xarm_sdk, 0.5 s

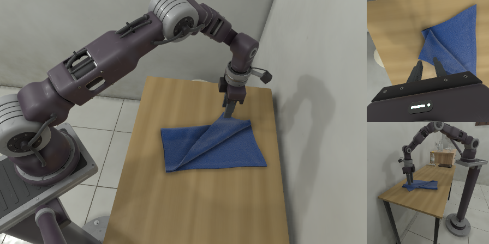R 625 -72 830, -2 0 -100, -63 -78 1, 34. Camera 171 -367 1502, 38 42 -83, 78 -63 3
arm.set_servo_cartesian([624.6, -72.5, 829.9, 179.3, 0.7, -39.0])
arm.set_gripper_position(261)

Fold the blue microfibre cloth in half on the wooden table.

arm.set_servo_cartesian([654.0, -69.5, 805.9, 179.8, -0.2, -28.5])
